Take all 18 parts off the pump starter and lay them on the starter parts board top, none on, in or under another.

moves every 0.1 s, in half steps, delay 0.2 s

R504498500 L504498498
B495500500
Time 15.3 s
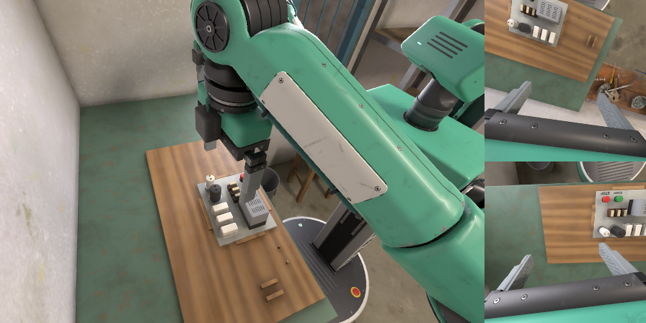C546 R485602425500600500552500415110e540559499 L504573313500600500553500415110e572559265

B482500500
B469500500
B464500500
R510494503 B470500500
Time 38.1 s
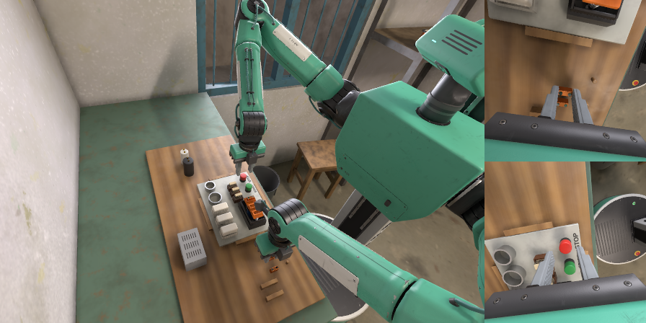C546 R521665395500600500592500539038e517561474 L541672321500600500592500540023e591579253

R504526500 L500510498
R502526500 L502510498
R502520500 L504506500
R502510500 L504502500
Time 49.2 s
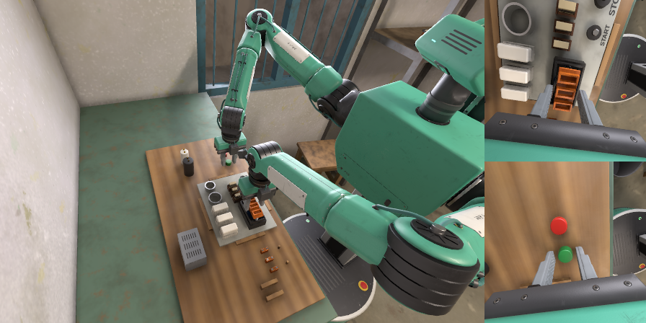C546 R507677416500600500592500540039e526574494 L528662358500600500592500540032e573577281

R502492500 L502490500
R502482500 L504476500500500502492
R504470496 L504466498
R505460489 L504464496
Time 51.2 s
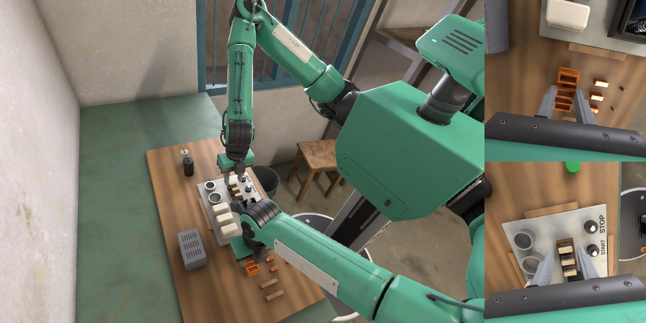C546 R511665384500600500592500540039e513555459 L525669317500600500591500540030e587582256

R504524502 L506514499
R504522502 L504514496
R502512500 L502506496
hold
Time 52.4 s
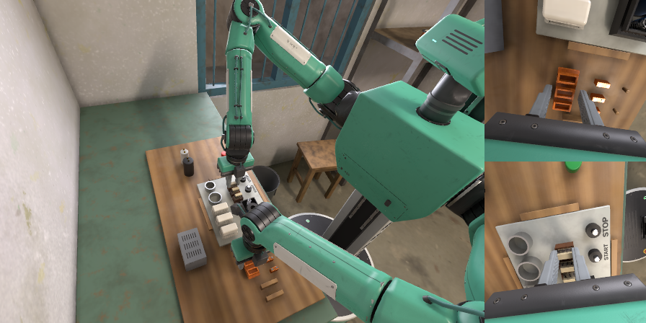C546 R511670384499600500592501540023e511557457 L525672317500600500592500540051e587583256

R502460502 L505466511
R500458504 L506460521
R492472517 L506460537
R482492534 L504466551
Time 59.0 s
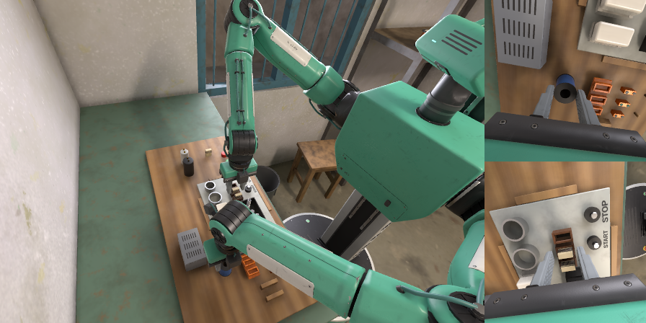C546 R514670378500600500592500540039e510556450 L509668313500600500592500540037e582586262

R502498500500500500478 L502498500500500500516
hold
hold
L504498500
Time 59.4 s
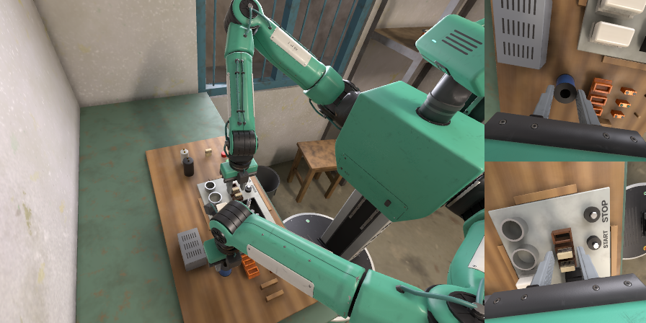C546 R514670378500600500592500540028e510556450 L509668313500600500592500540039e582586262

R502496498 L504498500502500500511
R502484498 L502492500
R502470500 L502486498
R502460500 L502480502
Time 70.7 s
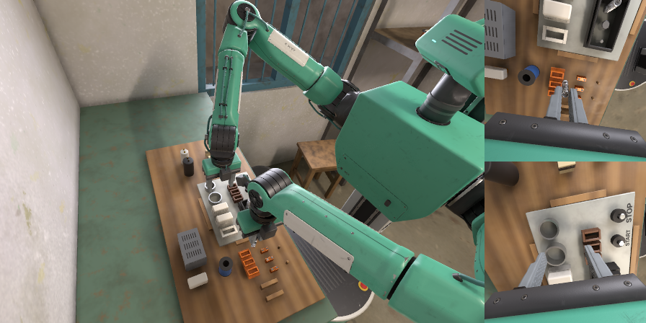C546 R501665374500600501592500540064e509560454 L526652321500600500592499540012e589574258

R519496422 L480536397
R518494430e487514440 L483548405
R515496443e480536463 L488550416
R508498463e482538482 L493538439498500502500
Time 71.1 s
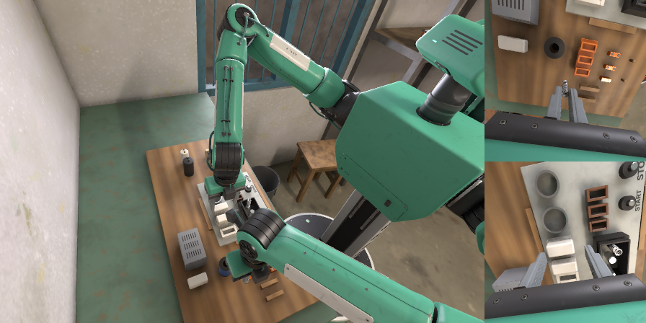C546 R504664357500600501592500540064e506559436 L522657299501600501592499540012e596579249

R505500478e487528490 L496522465
R505498491e493516495 L500508484
hold
hold
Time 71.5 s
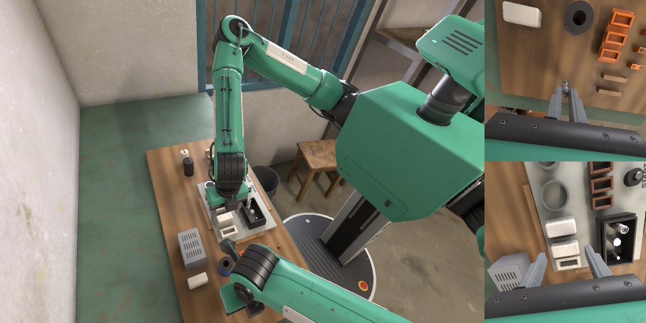C546 R506664349500600501592500540064e503565431 L520665288500600500592500540012e599584245

hold
R500516502 L502508502
R500530502e491524493 L502516504
R502530500e489530495 L502516504
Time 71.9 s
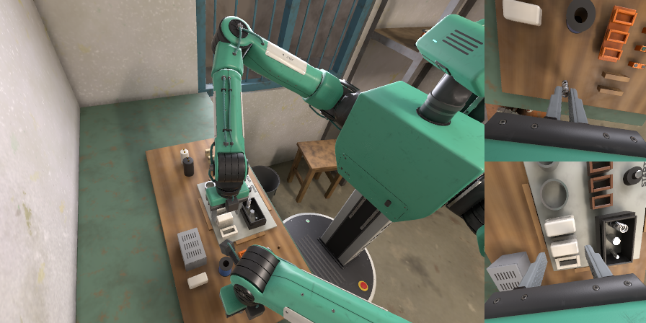C546 R506665349500600500592500540064e503565431 L520665287500600500592500540012e599585244

R502518500e492520497 L502508502
Re496508496 L502502500
hold
hold
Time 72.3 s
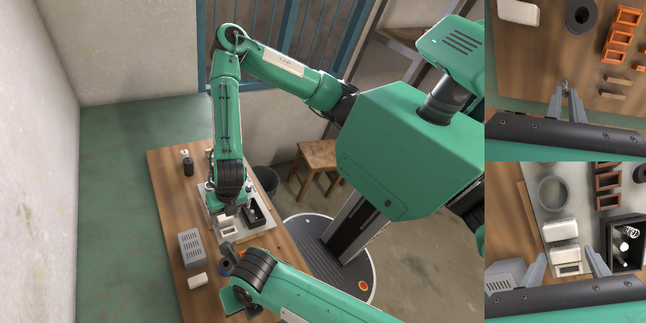C546 R506670349500600501592500540064e501569430 L520668288500600500592500540012e598586245

R502500500498500500477 L504500500500500500516
hold
R502498500
hold
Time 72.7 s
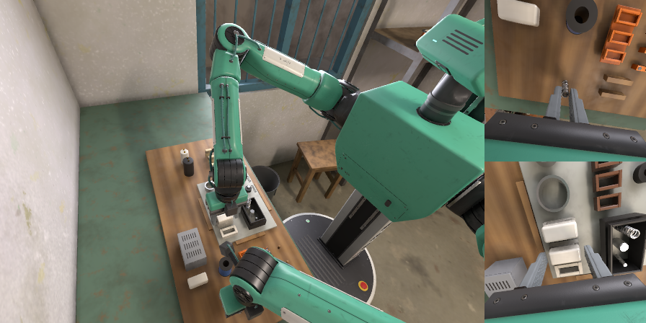C546 R506670349500600500592500540051e501569430 L520668288500600500592500540025e598586245

R502494500 L502496500
R502484500 L502482500
R502472500 L502468504
R502452502 L503464523
R500440504 L507468543e486480516
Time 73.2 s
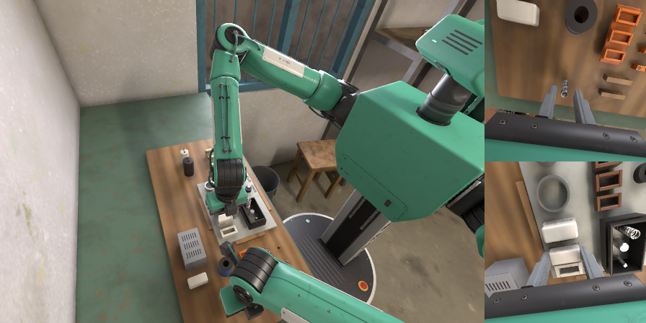C546 R506670349500600500592500540049e501569431 L520667288500600500592500540028e598586245

R487444511 L510480570e475486525
R472456519502500500500 L510494592e466490534
R452472529 L508500606e457496543
R441488538 L509500610e454496549
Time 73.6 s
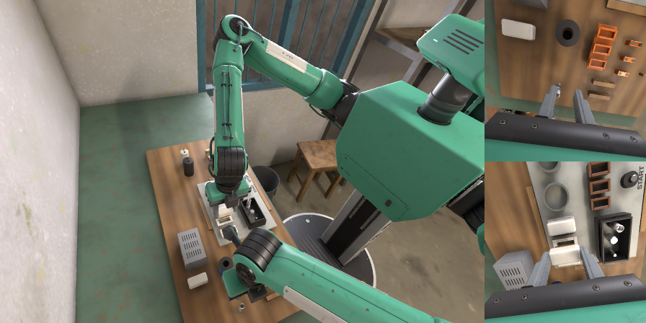C546 R505660350500600499592500540049e503565435 L521661296500600500592501540028e596581247

R435498543 L509500610e451498555
R435506543 L509500610e451500559
R435518541 L509500610502500500500e453500561
R433532541 L510500608
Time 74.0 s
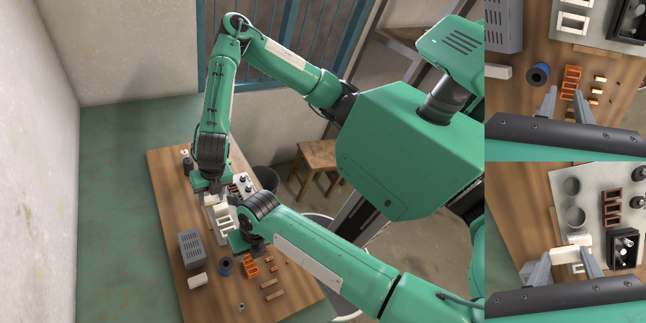C546 R493657357500600500592500540049e504566443 L522661319500600499592500540028e587580258

R433542543e495522509 L510498608
R435544543e496514502 L510496608
R439536539e496516504 L510496604
R446524534 L509496594
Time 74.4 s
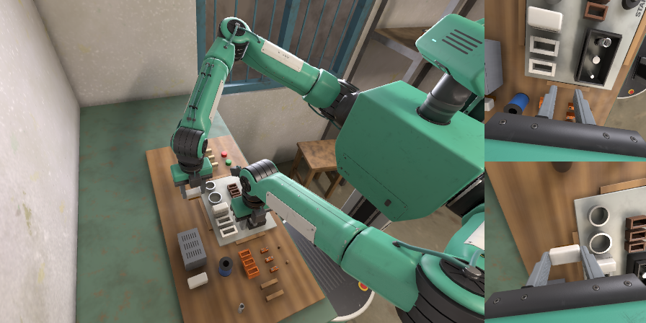C546 R478663366501600500592500540049e503571448 L524662343500600500592500540028e577579272

R461512526 L508498567
R476502515 L507498541
L506498517
R500496500
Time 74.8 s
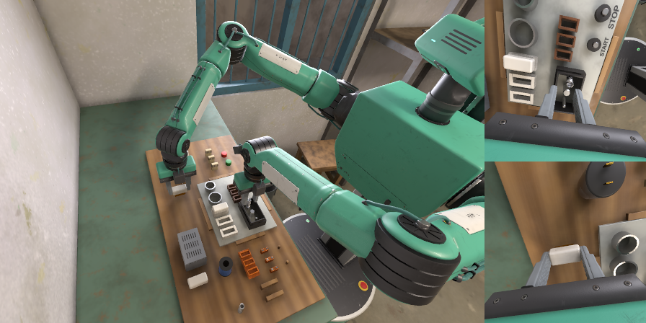C546 R466669374500600500592500540049e502574450 L525661363500600500592500540028e570579286

hold
hold
R504506500 L500512500
R504514500 L500522498
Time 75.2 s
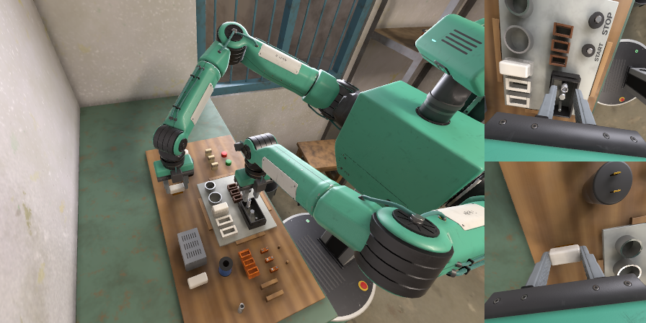C546 R464670375500600500592500540049e502574450 L525661365500600500592500540028e570579287

R504512498 L502522498
R502504498 L502514498
R502500498 L504506498
hold
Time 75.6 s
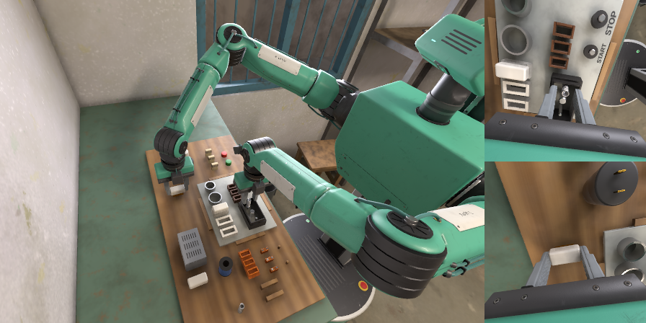C546 R465672375500600500592500540049e502575450 L525665365500600500592500540028e569581287

hold
R504498500500500500516 L502498500500500500480
hold
hold
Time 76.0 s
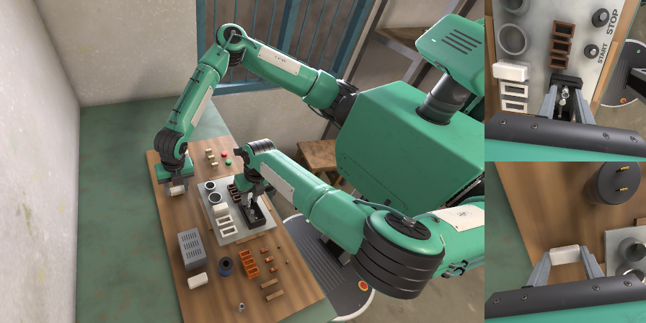C546 R465672375500600500592500540049e502575449 L525666365500600500592500540028e569582287

hold
R502496498 L502496498
R502490498 L502482496
R502482500 L502462496
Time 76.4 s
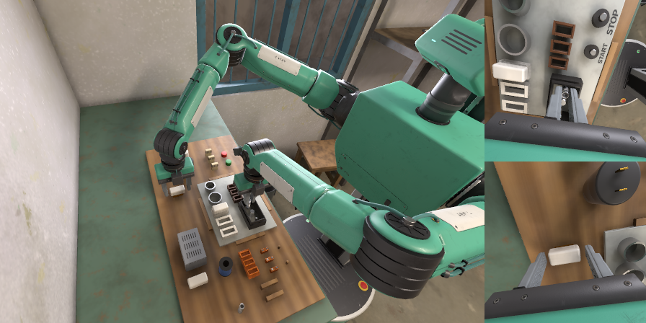C546 R465673375500600500592500540065e502575450 L525666365500600500592500540012e569582288

R506472499 L504442496
R510464497 L502430496
R519466492 L499446488
R527474489 L497472473
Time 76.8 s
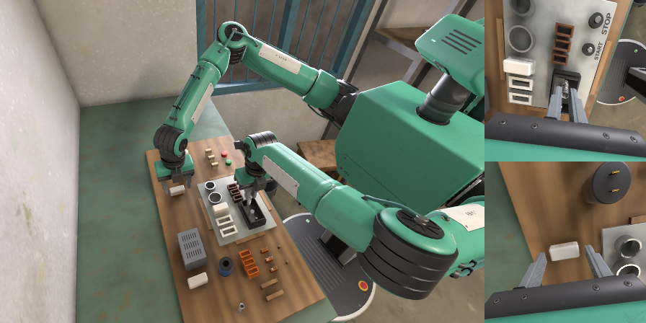C546 R465669374500600500592500540065e502574450 L525657364500600500592500540012e570578286

R540486483 L492490447
R549494479 L487496422
R555498476 L485496404
R557498476 L486496396e533502437
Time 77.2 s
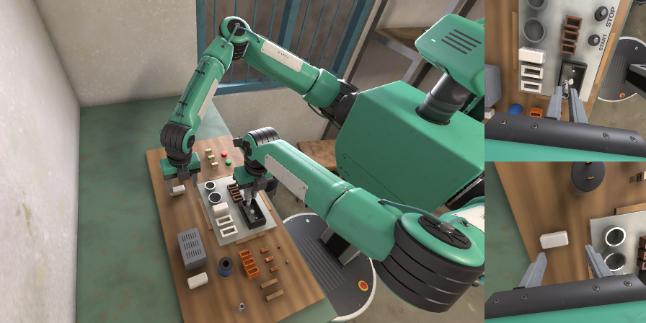C546 R471664372500600500592500540065e503571451 L523652356500600500592500540012e573575282

R557496476 L484496393e535502440
R557496476 L484498393
R557498474 L482500393
R557498474 L480500391
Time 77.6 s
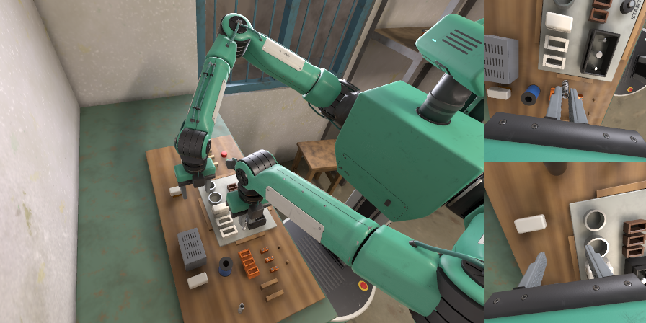C546 R483664367500600500592500540065e504568448 L519651334500600500592500540012e580575268

R557498476 L480504393
R555498478 L483514399
R549500479 L485540418
R538500482 L489560438
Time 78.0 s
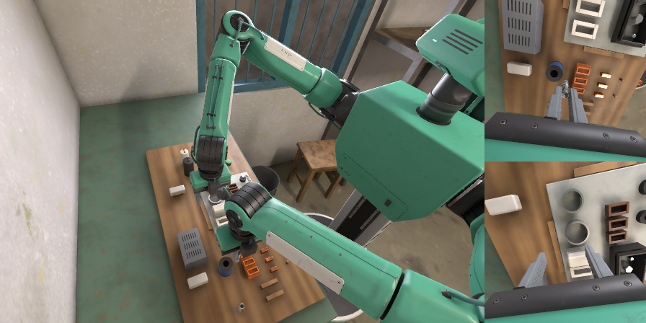C546 R495664362500600500592500540065e504565444 L515652311500600500592500540012e588578257

R525500489 L494558465
R517498494 L497538488
L502518498
L502504500
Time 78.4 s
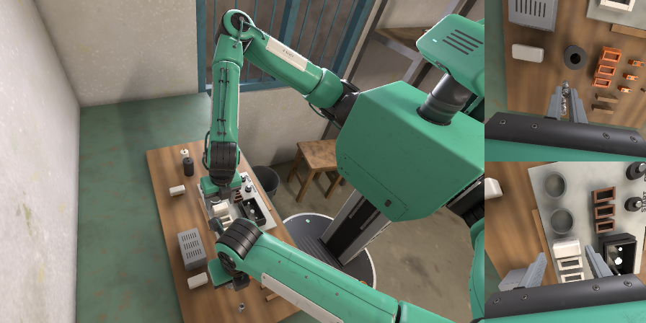C546 R502665358500600500592500540065e504563439 L513664300500600500592499540012e590585252

hold
hold
R502516500 L504506500e498498504
R504532500 L506514499e498504502
R504530500 L504514498
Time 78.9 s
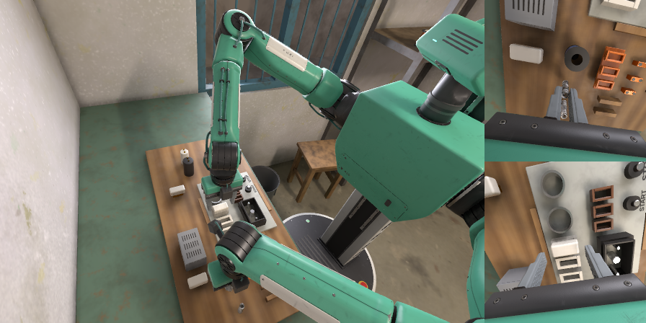C546 R502664358500600500592500540065e504563439 L512665300500600500592500540012e590587252

R502516500 L502508498
R502506500 L502502500
hold
hold
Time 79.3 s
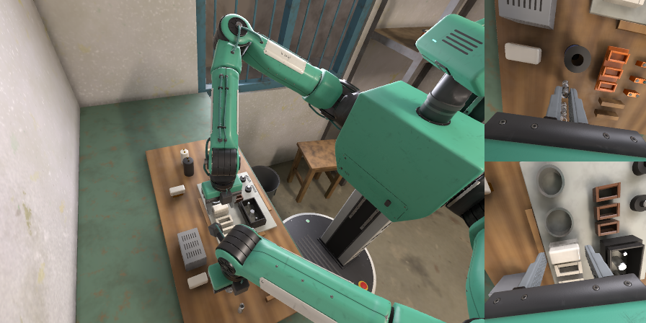C546 R502670358500600500592500540065e503565437 L513668299500600500592500540012e589587252

R502498500500500500476 L504500500500500500516
hold
hold
L502498500
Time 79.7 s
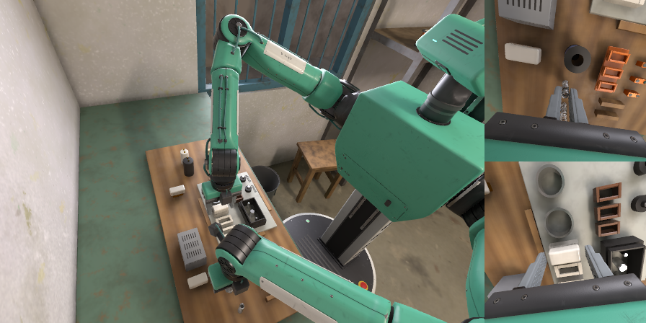C546 R502671358500600500592500540059e503566437 L513668299500600500592500540022e589587252

R504496500 L502496500
R504482500 L502488500
R502464500e505492513 L502478500
R500444500e508486517 L504464502
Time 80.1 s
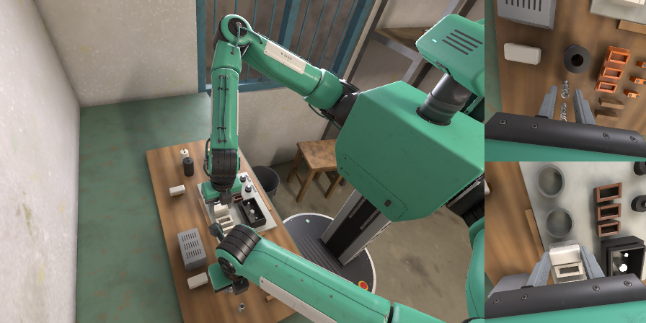C546 R502671358500600500592500540049e503566437 L513668299500600500592500540028e589587252

R494440501500500502500 L506452503500500502540
R473464503 L504450500500500502540
R447486506 L502454498500500500540
R420502511 L503454492500500498540
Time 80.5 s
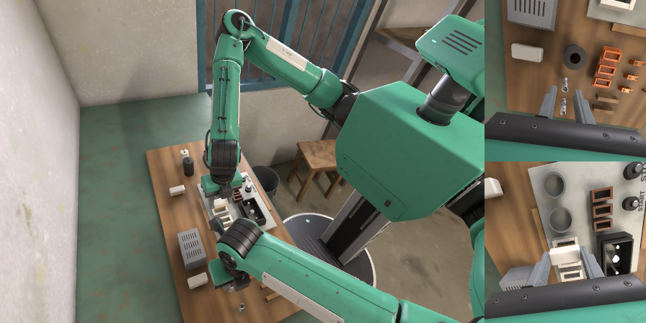C546 R501662358500600500592500540049e505563441 L513661300500600500592500540034e590584252

R403510517 L506452487500500500536
R401528519 L508448483
R410544516 L510452481
R433540508 L508462487
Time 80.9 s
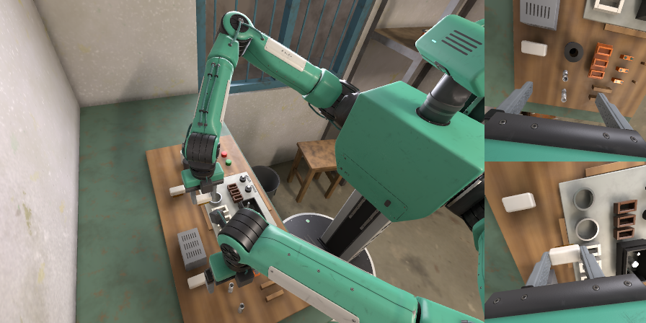C546 R485662361501600500592499540049e504566443 L513652298500600500592500540110e593579251

R457522503 L503472494
R482506502 L504484498
hold
hold
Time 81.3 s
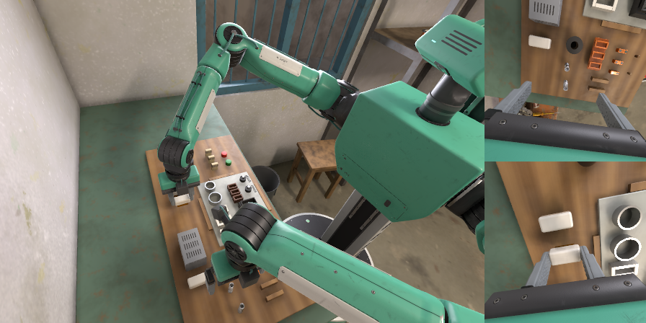C546 R470669363500600500592500540049e501573441 L514644296499600500592501540110e595576250

L502498500
R504500498
R504506498
R504512500
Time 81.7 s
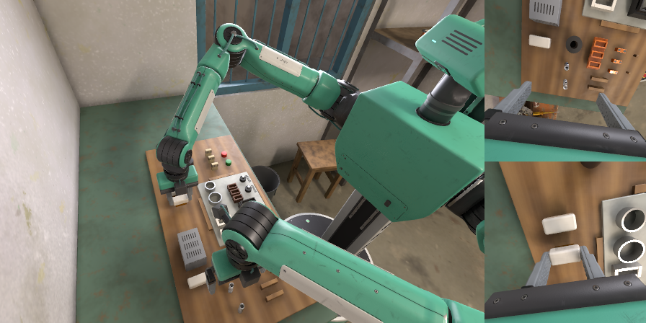C546 R469670363500600500592500540049e501573441 L514643296500600500592501540110e595576250

R502510500
R502506500500500500516
Re499498490
R504500500
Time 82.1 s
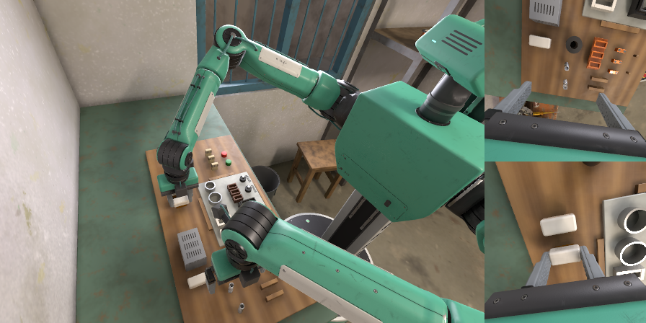C546 R469672363500600500592500540049e500574440 L514643296500600500592500540110e595576250

hold
R504496500
R502480498
R500460498
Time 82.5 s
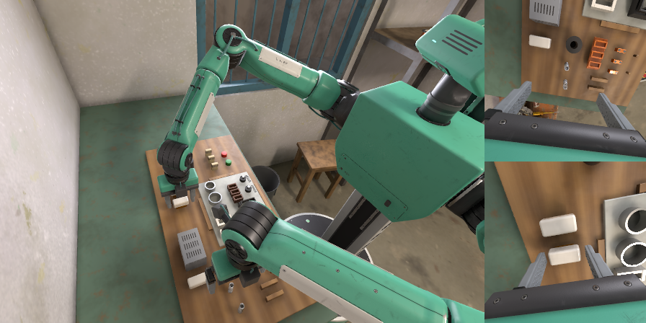C546 R470672363500600500592500540065e501573440 L514643296500600500592501540110e595576250

R502434496
R504416496500500500540
R504404496500500500540
R504406498500500500540
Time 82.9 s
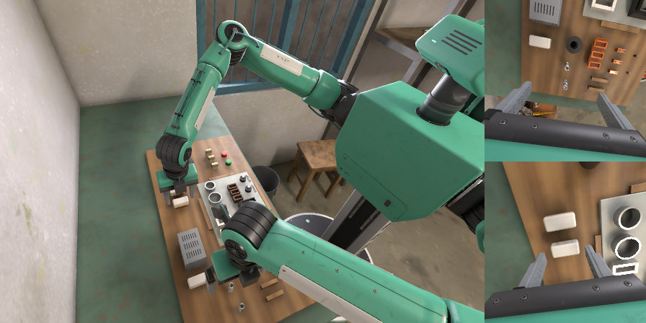C546 R469665363500600500592500540065e502570441 L514643296500600500592500540110e595576250

R502424498500500500522
R502448500
R502472500
hold
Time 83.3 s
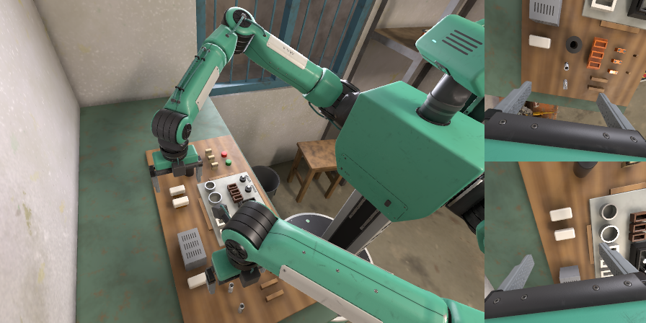C546 R470646363500600500592500540110e505562444 L514643296500600500592501540110e595576250

hold
hold
hold
hold
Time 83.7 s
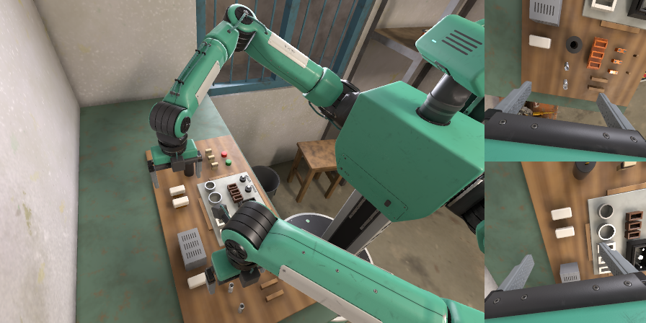C546 R470643363500600500592500540110e506561445 L514643296500600500592500540110e595576250

hold
hold
hold
hold
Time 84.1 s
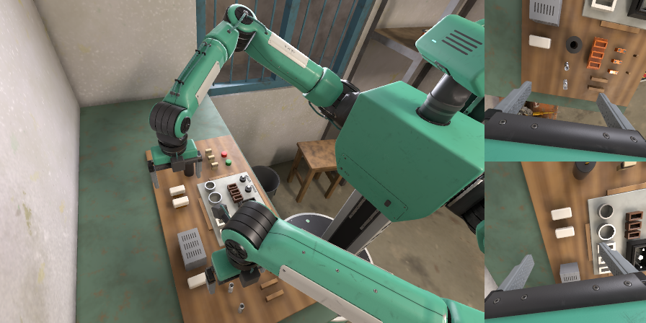C546 R470643363500600500592500540110e506561445 L514643296500600500592500540110e595576250

hold
hold
hold
hold
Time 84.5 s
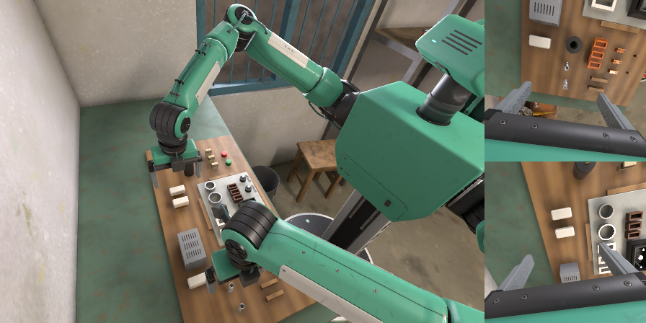C546 R470643363500600500592500540110e506561445 L514643296500600500592500540110e595576250

done
